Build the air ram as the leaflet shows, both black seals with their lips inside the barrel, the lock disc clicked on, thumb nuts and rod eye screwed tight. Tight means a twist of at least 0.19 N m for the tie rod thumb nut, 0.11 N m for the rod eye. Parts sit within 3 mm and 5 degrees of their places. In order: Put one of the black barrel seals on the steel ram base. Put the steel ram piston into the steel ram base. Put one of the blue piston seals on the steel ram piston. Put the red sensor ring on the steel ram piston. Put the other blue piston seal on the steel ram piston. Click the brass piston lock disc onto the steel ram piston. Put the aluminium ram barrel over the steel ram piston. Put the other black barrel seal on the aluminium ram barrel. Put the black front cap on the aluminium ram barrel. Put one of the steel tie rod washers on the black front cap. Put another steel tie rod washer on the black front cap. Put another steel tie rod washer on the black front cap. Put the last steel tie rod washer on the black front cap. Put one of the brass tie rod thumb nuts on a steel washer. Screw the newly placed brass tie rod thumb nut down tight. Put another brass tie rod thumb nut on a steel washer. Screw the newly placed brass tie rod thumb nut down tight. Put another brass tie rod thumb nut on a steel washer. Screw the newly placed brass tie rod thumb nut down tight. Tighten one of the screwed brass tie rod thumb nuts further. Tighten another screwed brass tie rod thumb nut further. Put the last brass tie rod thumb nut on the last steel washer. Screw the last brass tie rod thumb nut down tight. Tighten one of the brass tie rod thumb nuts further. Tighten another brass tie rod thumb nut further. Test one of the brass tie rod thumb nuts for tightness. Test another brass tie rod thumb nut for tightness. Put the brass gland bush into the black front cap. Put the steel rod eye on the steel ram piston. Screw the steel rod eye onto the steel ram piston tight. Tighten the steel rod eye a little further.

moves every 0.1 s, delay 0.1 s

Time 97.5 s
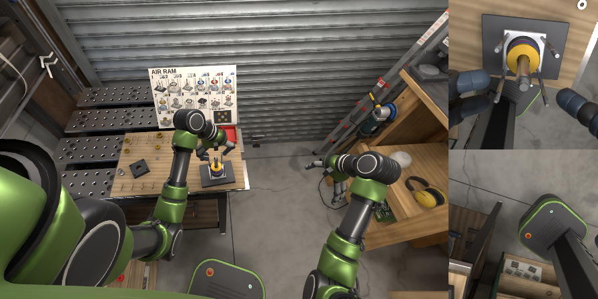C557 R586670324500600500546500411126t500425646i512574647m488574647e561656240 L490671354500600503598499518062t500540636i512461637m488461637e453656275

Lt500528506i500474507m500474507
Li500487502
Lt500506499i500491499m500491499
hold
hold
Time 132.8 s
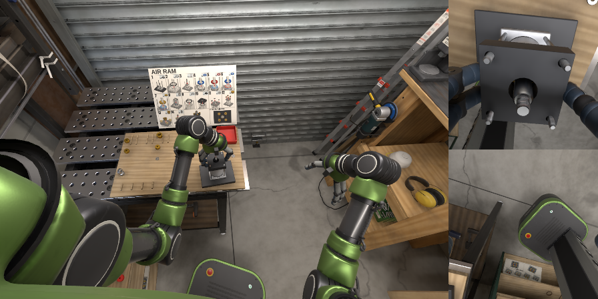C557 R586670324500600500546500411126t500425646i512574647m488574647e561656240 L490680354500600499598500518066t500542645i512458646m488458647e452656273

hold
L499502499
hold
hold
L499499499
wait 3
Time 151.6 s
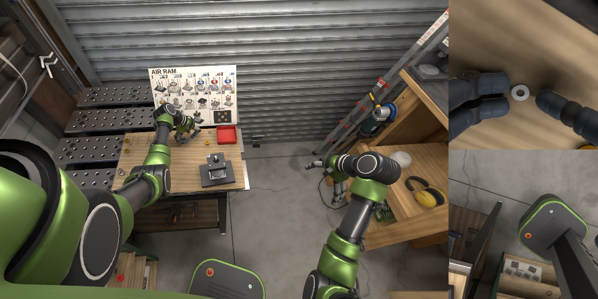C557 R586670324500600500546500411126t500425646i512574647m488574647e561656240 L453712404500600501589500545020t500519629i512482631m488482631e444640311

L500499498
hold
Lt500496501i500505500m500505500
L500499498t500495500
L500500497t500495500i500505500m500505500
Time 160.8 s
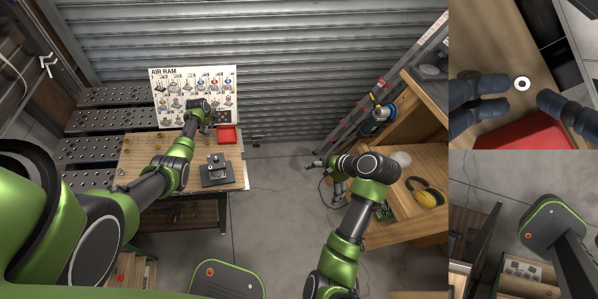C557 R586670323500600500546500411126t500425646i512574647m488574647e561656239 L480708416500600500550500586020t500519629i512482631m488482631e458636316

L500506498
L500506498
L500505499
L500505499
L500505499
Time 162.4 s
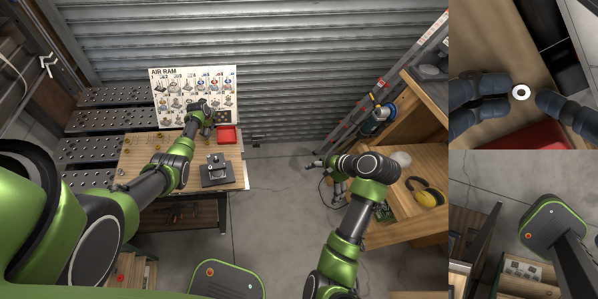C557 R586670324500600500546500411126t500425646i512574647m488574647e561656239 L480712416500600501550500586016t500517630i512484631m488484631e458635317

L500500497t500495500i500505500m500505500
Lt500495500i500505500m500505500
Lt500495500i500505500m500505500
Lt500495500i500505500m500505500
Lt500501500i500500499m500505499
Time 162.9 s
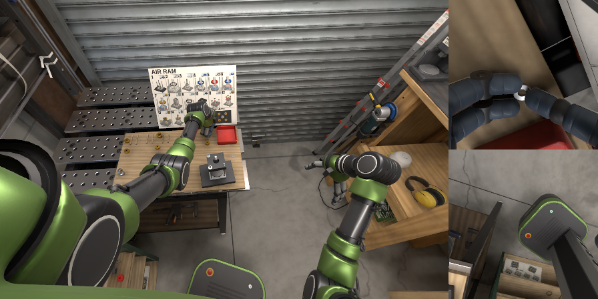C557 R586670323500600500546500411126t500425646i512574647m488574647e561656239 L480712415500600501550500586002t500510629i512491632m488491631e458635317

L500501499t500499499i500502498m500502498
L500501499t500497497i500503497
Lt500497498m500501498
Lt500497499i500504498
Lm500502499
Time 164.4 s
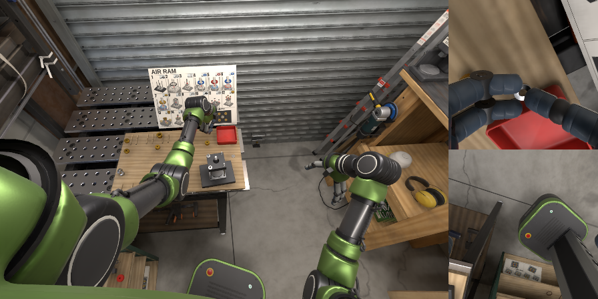C557 R586670323500600500546500411126t500425646i512574647m488574647e561656239 L481699410500600501553499585001t500510629i512491631m488493630e457640311

L515453444499509500500
L516457440499510500500
L517461437499511500500
L518465435499511500500
L518469434499511500500
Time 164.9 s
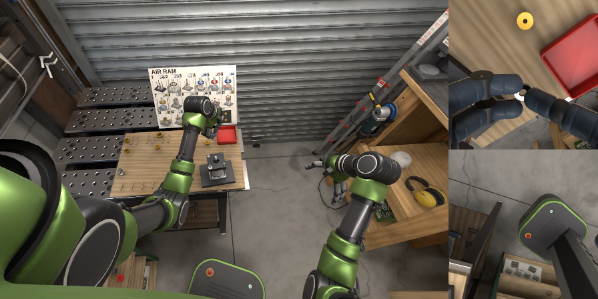C557 R586670324500600500546500411126t500425646i512574647m488574647e561656239 L488680387500600501565499576000t500509629i512491631m488493630e457649294

L518473433498510500500
L518478432498510500500
L517484434498509500500
L515494441499507500500
L512504452499505500500
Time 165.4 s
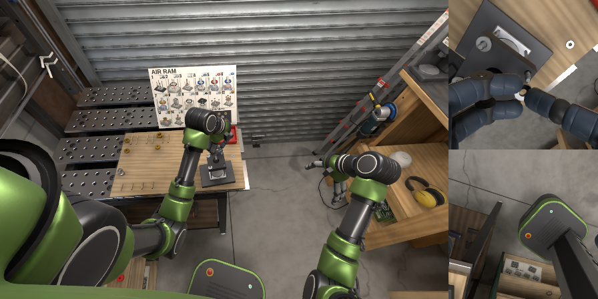C557 R586670324500600500546500411126t500425646i512574647m488574647e561656240 L495670359500600501575499566001t500510629i512491631m488493630e456655277

L508511468499504500500t500496497m500500501
L505513482
L502510492
hold
hold
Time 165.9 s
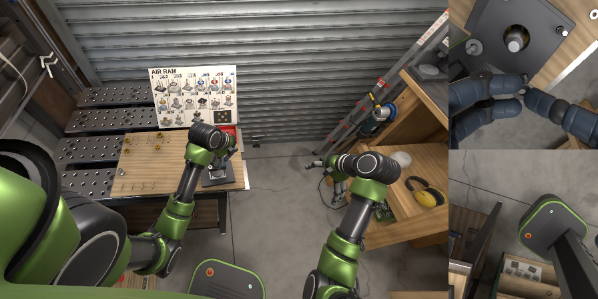C557 R586670324500600500546500411126t500425646i512574647m488574647e561656240 L498674348500600500578500563001t500509629i512490631m488492631e453657267

hold
hold
L500501500
L500503501m500502498
L500504501
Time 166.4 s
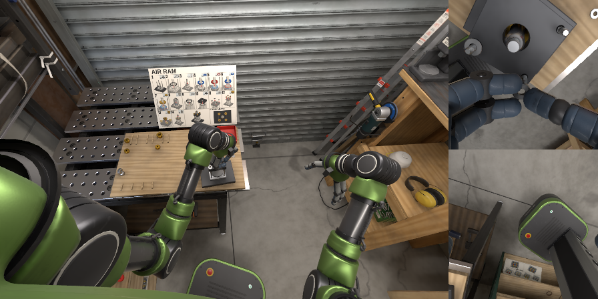C557 R586670324500600500546500411126t500425646i512574647m488574647e561656240 L498675348500600500578500563001t500509628i512490631m488492631e453657267

L500505500
L500505500
L500506499
hold
hold
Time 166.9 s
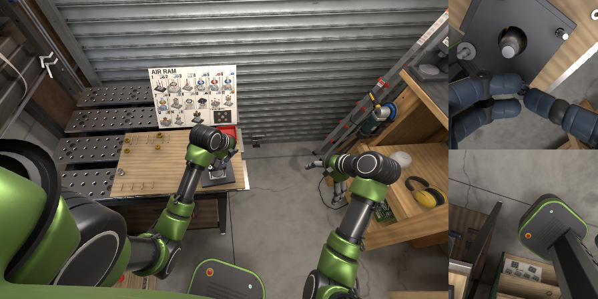C557 R586670324500600500546500411126t500425646i512574647m488574647e561656240 L498677349500600500578500563001t500509628i512490631m488492631e452657266

L499501499
hold
hold
hold
Lt500498499
Lt500499500i500501500m500501500
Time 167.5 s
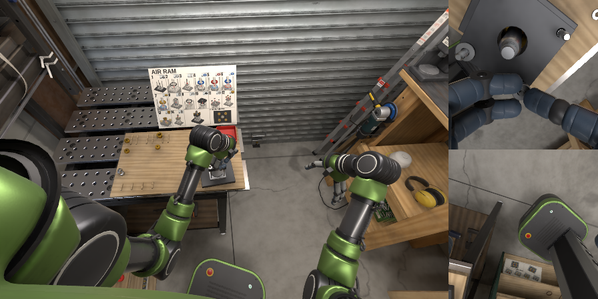C557 R586670324500600500546500411126t500425646i512574647m488574647e561656240 L498678349500600500578500563001t500509629i512491631m488492631e452657266

Lt500501500i500499500m500499500
Lt500502500i500497500m500497500
Lt500504500i500496500m500496500
Li500496500m500496500
Lt500503500i500498500m500497500
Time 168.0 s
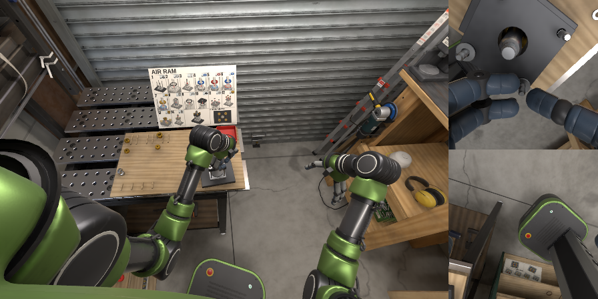C557 R586670324500600500546500411126t500425646i512574647m488574647e561656240 L498678349500600500578500563006t500512629i512488631m488489631e452657266

L500499499
hold
Lt500501501
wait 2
L500491501500502499500t500505500i500495500m500495500
L502484506500504499500
L507479520501509500500
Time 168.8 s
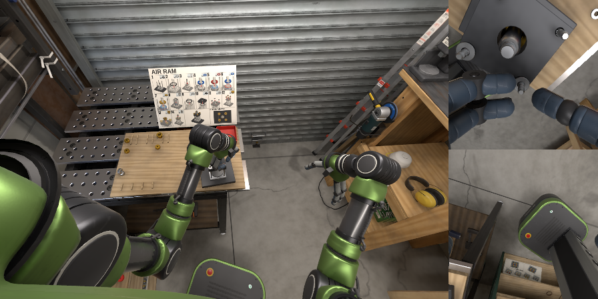C557 R586670324500600500546500411126t500425646i512574647m488574647e561656240 L499676349500600500578500562015t500517630i512484631m488485631e452657266

L512482533500514500500t500501500
L516492543500518500500
L517504546500520500500
L515516542500521500500
L513525537501522499500
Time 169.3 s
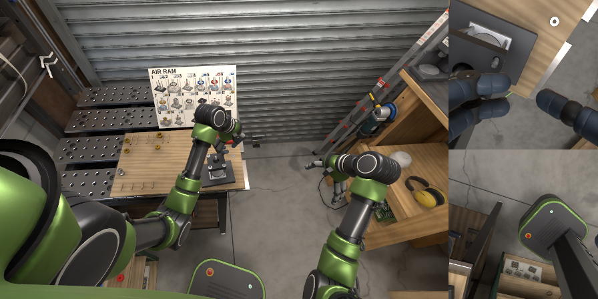C557 R586670324500600500546500411126t500425646i512574647m488574647e561656239 L505674366500600499592500540020t500519630i512482631m488482631e460652285

L510533529501522499500
L508538524501522499500
L507544518500522500500
L506548514500522499500
L504549509500520499500
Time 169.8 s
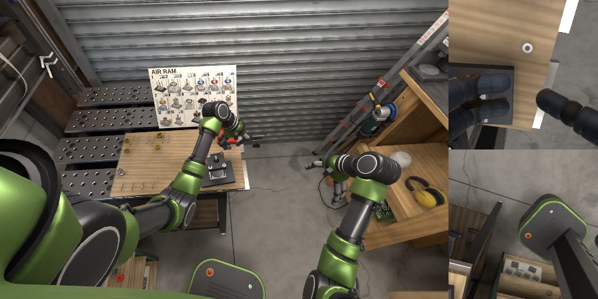C557 R586670324500600500546500411126t500425646i512574647m488574647e561656239 L509689376500600499599500511020t500519630i512482631m488482631e462649294

L502546506501517499500
L500536503501512500500
L499525500501508500500
L499513499
hold
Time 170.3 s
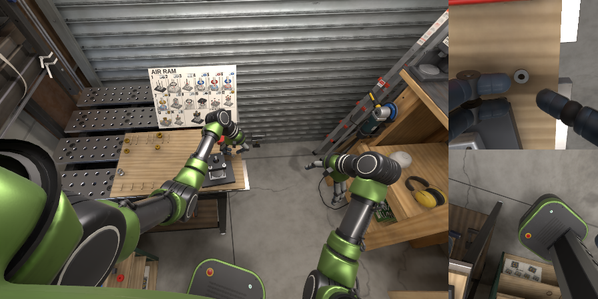C557 R586670323500600500546500411126t500425646i512574647m488574647e561656239 L510706379500600499599500490020t500519630i512482631m488482631e463646299

hold
hold
L500500499
L499502499
L499504499
L499505499
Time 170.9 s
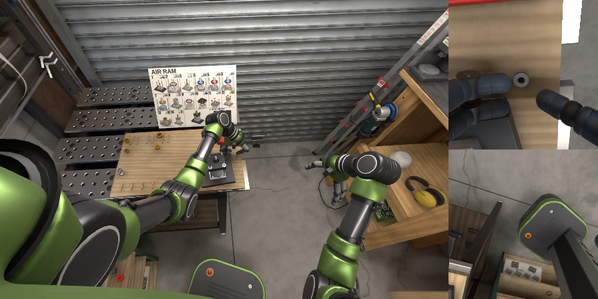C557 R586670324500600500546500411126t500425646i512574647m488574647e561656239 L510707379500600500599500489020t500519630i512482631m488482631e463646299

L499506499
L499506499
L499506499
L500505500
L500506499
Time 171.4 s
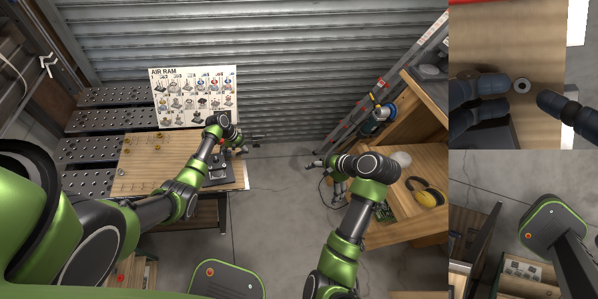C557 R586670324500600500546500411126t500425646i512574647m488574647e561656239 L509710379500600500599500489020t500519630i512482631m488482631e463646299

L500506499
L499506498
L499505499
L499505499
hold
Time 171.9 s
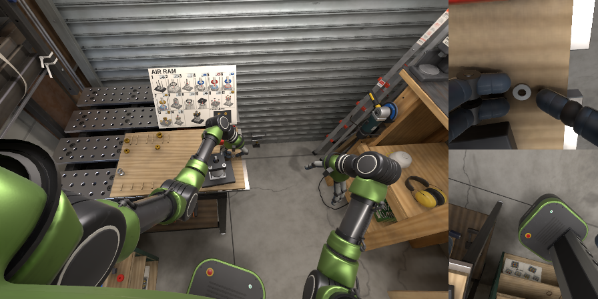C557 R586670324500600500546500411126t500425646i512574647m488574647e561656239 L510712379500600500599500489020t500519629i512482631m488482631e463646299

L499499499
Lt500501501
hold
hold
hold
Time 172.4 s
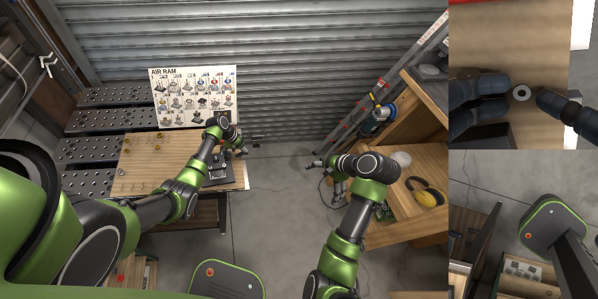C557 R586670324500600500546500411126t500425646i512574647m488574647e561656239 L509712379500600500599500489020t500519629i512482631m488482631e463646299

hold
Lt500495500i500506500m500505500
L500499498
Lt500495500i500506500m500505500
Lt500495500i500506500m500505500
Lt500495500i500506500m500505500
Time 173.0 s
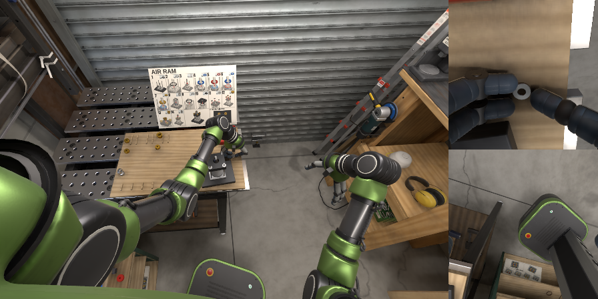C557 R586670324500600500546500411126t500425646i512574647m488574647e561656239 L510712379500600500599500489009t500514629i512488631m488487631e463646299

Lt500495500i500506500m500505500
Lt500495500i500506499m500505500
L499501499t500495500i500501499m500506500
Lt500498498i500503497m500502498
L499501499t500497497i500504497m500503497
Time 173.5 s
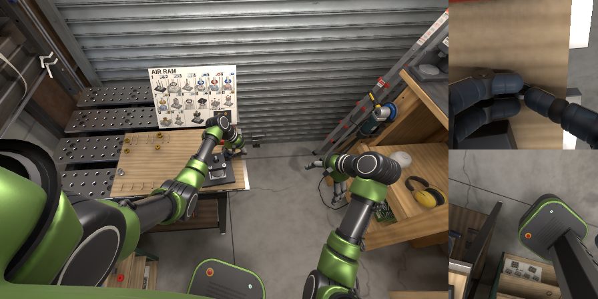C557 R586670324500600500546500411126t500425646i512574647m488574647e561656240 L510712379500600500599500489001t500509630i512491632m488491632e463646300

Li500505497
Lm500502498
hold
hold
L500497499
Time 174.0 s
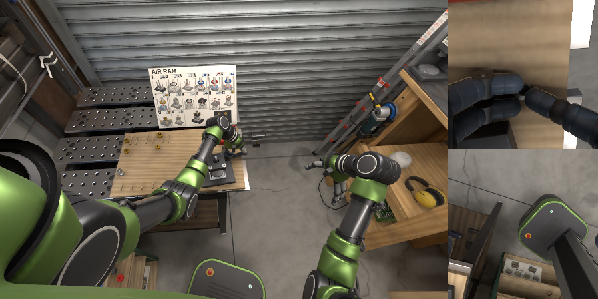C557 R586670324500600500546500411126t500425646i512574647m488574647e561656239 L510712379500600500599500489001t500510629i512491631m488491631e463646299

L500493499
L499483498
L498472497
L494456493
L490443488
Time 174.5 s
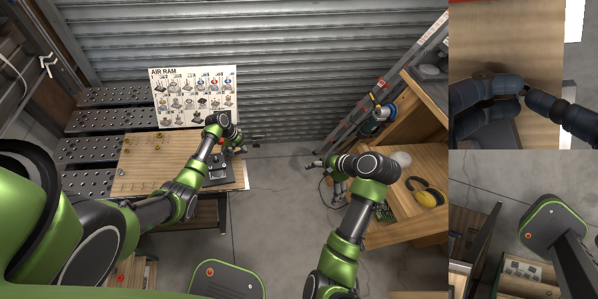C557 R586670323500600500546500411126t500425646i512574647m488574647e561656239 L509706378500600500599500489001t500510629i512492631m488491631e463646298

L484434481
L480432475
L477438471
L476448470
L478464473
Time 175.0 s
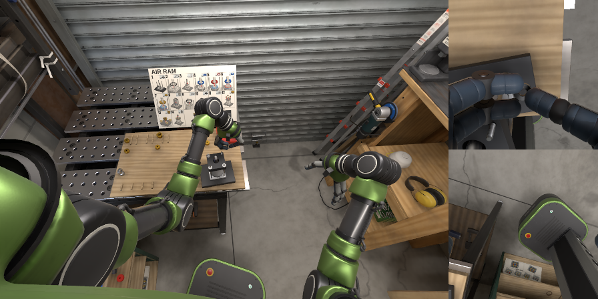C557 R586670324500600500546500411126t500425646i512574647m488574647e561656239 L501677368501600501599499489001t500510629i512492631m488492630e459650292

L482479477499500501500
L488496484
L492507490
L496508495
L498505497
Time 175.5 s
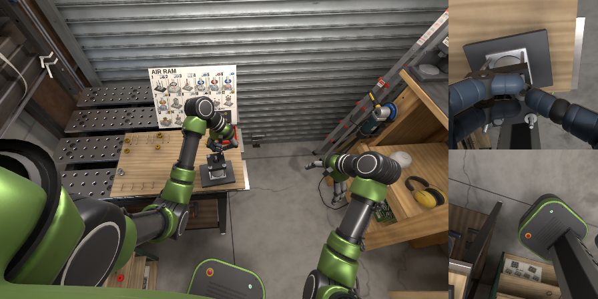C557 R586670324500600500546500411126t500425646i512574647m488574647e561656240 L496674362500600500599500489001t500510630i512492631m488492630e457652287

hold
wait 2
L500501499
L500502500
L500504500
L500505500
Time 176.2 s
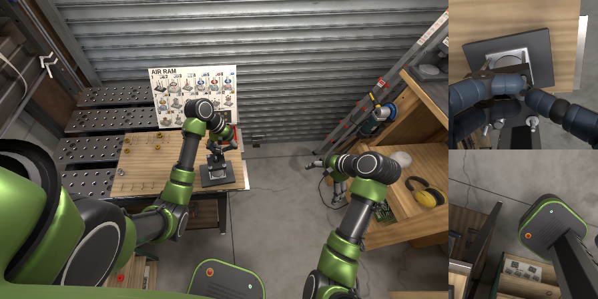C557 R586670324500600500546500411126t500425646i512574647m488574647e561656240 L496675362500600500599500489001t500510630i512492631m488492630e457652287

L499505500501500500500
L499505499
L499504499
hold
hold
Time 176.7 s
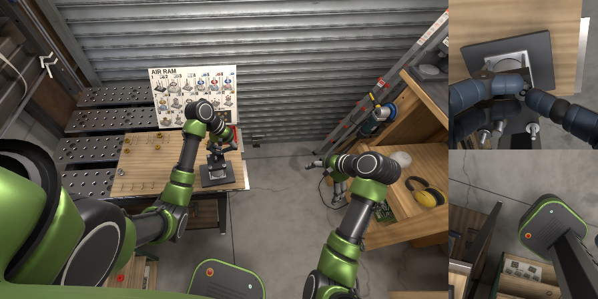C557 R586670324500600500546500411126t500425646i512574647m488574647e561656240 L496677362500600501599500489001t500510630i512492631m488492630e456653286

hold
Li500504498
Lt500498498i500502498m500500499
Lt500502499i500498499m500497500
Lt500504500i500495499m500495501
Lt500505501i500495500m500495501
Lt500503501
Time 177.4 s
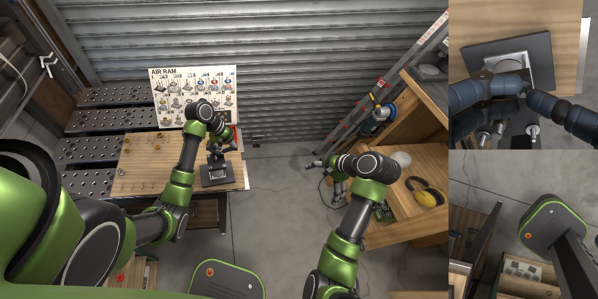C557 R586670324500600500546500411126t500425646i512574647m488574647e561656240 L496678362500600501599500489007t500513629i512489630m488489630e456653286

hold
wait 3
L500496499
L500493499
L500489499
L500486498
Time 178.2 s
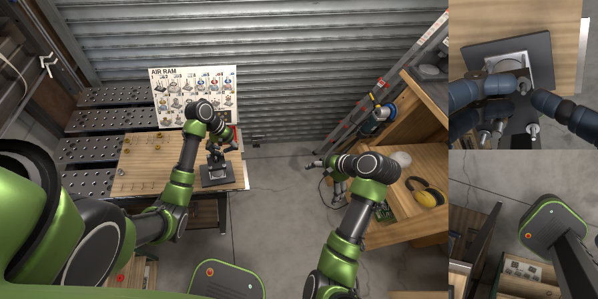C557 R586670324500600500546500411126t500425646i512574647m488574647e561656239 L496676362500600501599500489011t500515630i512487631m488486631e457652286

L499485499
L500486499
L499491499
hold
hold
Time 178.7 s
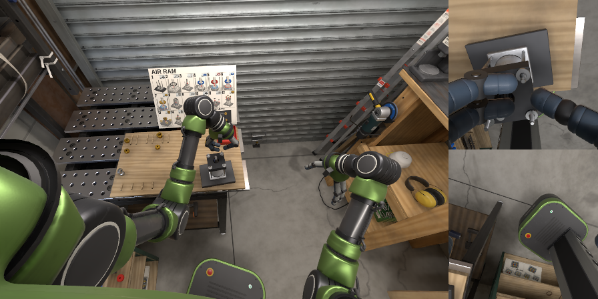C557 R586670324500600500546500411126t500425646i512574647m488574647e561656239 L496672362500600501599500489011t500515630i512487631m488486631e457652288

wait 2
Lt500507506i500493506m500493506
Lt500526516i500475516m500475516
Lt500547517i500459517m500459517
Lt500548509i500453509m500453509
hold
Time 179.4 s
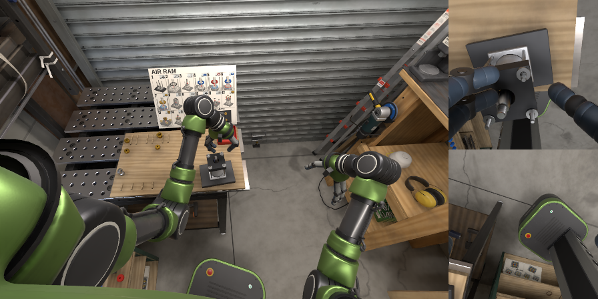C557 R586670324500600500546500411126t500425646i512574647m488574647e561656239 L496671362500600501599500489060t500540646i512463647m488463646e457652288

Lt500517497i500481498m500481498
Li500490498m500490498
hold
L499499499t500497499i500502499m500503499
L492497501500498500500t500489500i500511500m500512500
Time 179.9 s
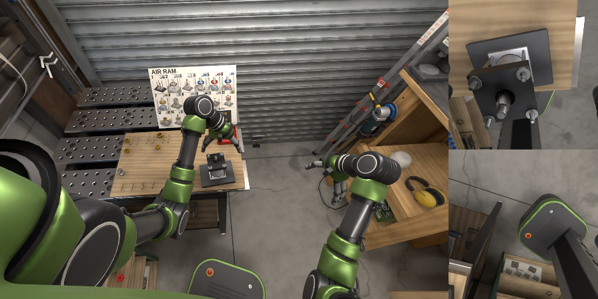C557 R586670324500600500546500411126t500425646i512574647m488574647e561656239 L496671362500600501599500489126t500574646i512427647m488426647e457652288

L482495503500496500500t500489500
L465495506500492500500t500489499i500510499m500510499
L449498508500488500500t500489499i500510499m500510499
L435502511500483500500t500489500i500510500m500511500
L426505513500480500500t500487500i500512500m500512500
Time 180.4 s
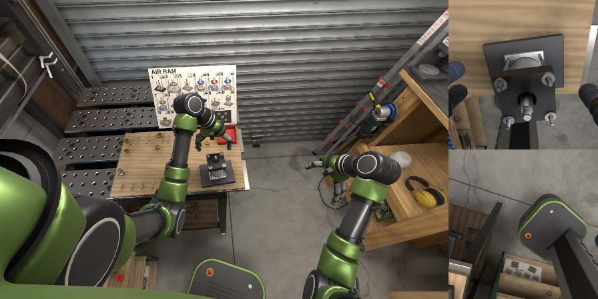C557 R586670324500600500546500411126t500425646i512574647m488574647e561656239 L483670365500600500600500500095t500556645i512444647m488445646e452652287

L421507515500479500500t500487500i500512500m500512500
L419508515500478500500t500488500i500511500m500512500
L420510515500479501500t500488500i500512500m500512500
L420511515500480501500t500488500i500512500m500512500
L421512515500482501500t500488500i500512500m500512500
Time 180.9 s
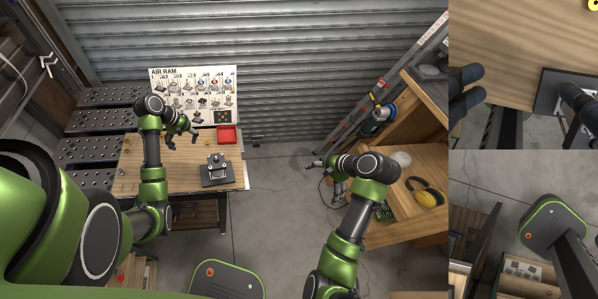C557 R586670324500600500546500411126t500425646i512574647m488574647e561656239 L450674372501600500595499531058t500538645i512461647m488462647e443652288

L420513515501484501500t500497500m500507500
L421515514501487501500t500493499i500506499m500506499
L421517514501489501500t500497500i500503500m500503500
L422519514500492501500t500494499i500505499m500505499
L423521515500495501500t500485495i500513497m500512497
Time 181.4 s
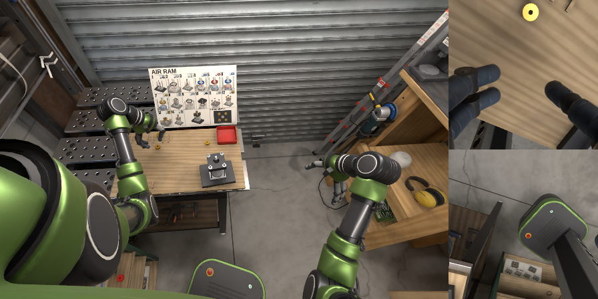C557 R586670324500600500546500411126t500425646i512574647m488574647e562656239 L419680378501600500587499549038t500528645i512472646m488473646e434649292

L426523514t500497500i500502500m500502500
L431525513501501501500t500504502m500498501
L442526511501502501500
L455526508501503501500t500504501
L471523505
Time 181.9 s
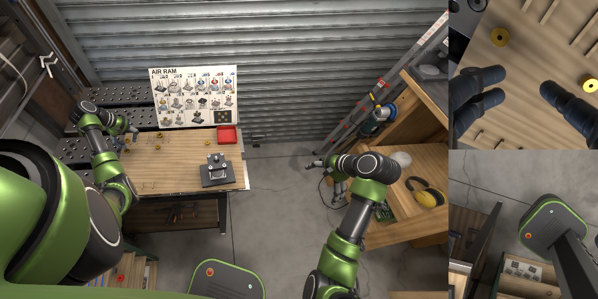C557 R586670324500600500546500411126t500425646i512574647m488574647e562656239 L388690384501600500585499552032t500525645i512476646m488476646e419640302

L485519502500502501500
L494511500
hold
hold
hold
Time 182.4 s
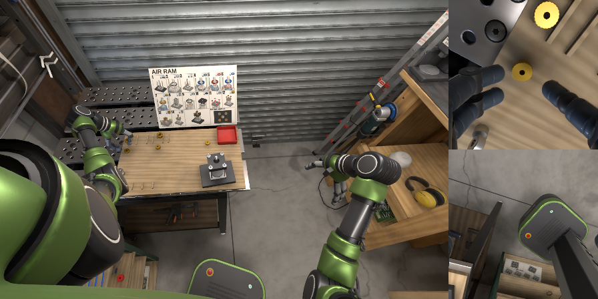C557 R586670324500600500546500411126t500425646i512574647m488574647e562656239 L380698386500600500587500550033t500526645i512475646m488475646e414635306

hold
hold
L502499499
hold
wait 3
L502507497
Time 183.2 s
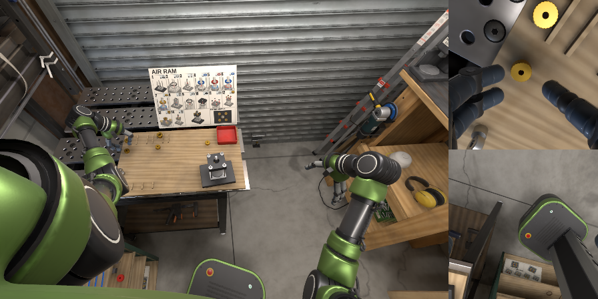C557 R586670324500600500546500411126t500425646i512574647m488574647e562656239 L380698386500600500587500550033t500526645i512475646m488475646e414635306

L502516496501501500500
L502521496
L501520498
L501515499
L501511499
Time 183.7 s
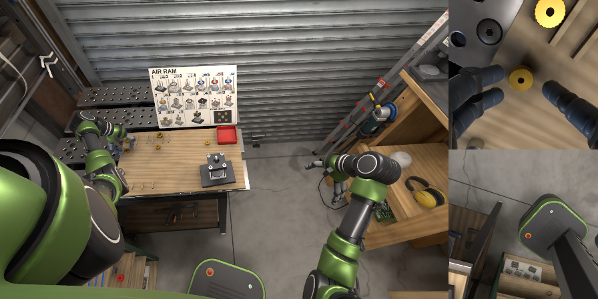C557 R586670324500600500546500411126t500425646i512574647m488574647e562656239 L380705386500600500587500549033t500526645i512475646m488475646e414635306

hold
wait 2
Lt500496500i500504500m500503500
Lt500495500m500504500
Lt500495500i500504500m500504500
Lt500495500i500504500m500504500
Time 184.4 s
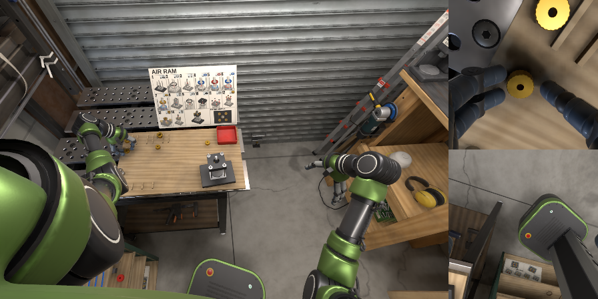C557 R586670324500600500546500411126t500425646i512574647m488574647e562656239 L380708386500600501587500549028t500523645i512478646m488477646e414635307

Lt500495500i500504500m500504500
Lt500495500i500504500m500504500
Lt500495500i500504500m500504500
Lt500501500i500499500m500504500
Lt500498499i500501500m500501500
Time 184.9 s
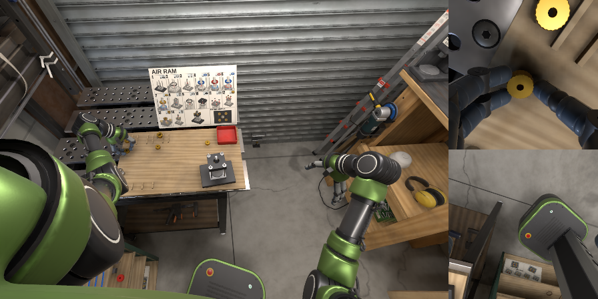C557 R586670324500600500546500411126t500425646i512574647m488574647e562656239 L380708386500600501587500549018t500517646i512482647m488483646e414635307

Lt500494498i500504499m500502499
Lt500492497i500506498m500503498
L500494499
L502488498t500494498i500506498m500504499
L507476497
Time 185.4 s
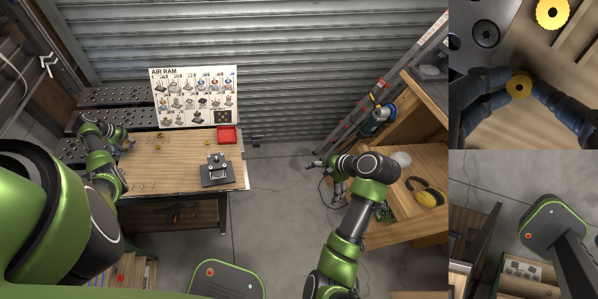C557 R586670324500600500546500411126t500425646i512574647m488574647e562656239 L380707386500600501587500549016t500516645i512482647m488483646e414635307

L516466495m500505499
L533459490
L549457486t500493498i500507498m500505498
L563460483t500492497i500508497m500506498
L569464481
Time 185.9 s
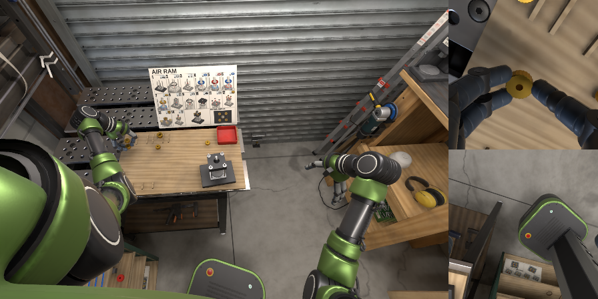C557 R586670324500600500546500411126t500425646i512574647m488574647e562656239 L390694383500600501587500549016t500516645i512482647m488483646e421642301

L573469481499499500500
L574472480
L575475480
L575478480
L576480480
